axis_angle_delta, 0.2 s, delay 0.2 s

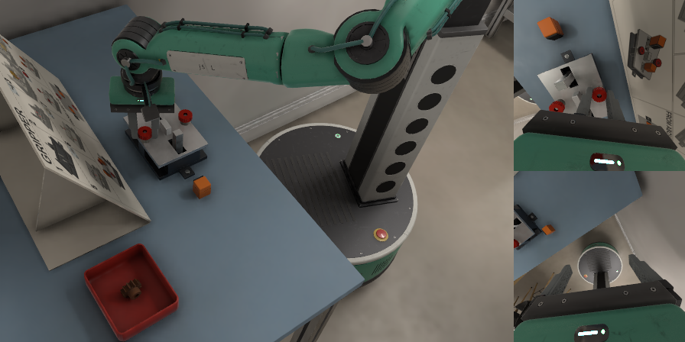R 495 -80 217, 0 0 -100, 0 -100 0, 110. L 632 238 72, 0 1 -100, 99 -15 0, 27. Base. Camera 691 951 889, -24 -57 -79, -96 24 12

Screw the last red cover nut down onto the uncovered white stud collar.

right position: 0.0 0.0 0.0; rotation: 0.62 -0.79 0.02 0.1
left position: 0.1 0.0 0.1; rotation: 0.00 0.02 -1.00 25.4; gripper: 0.0
base: 0.0 0.0 0.0
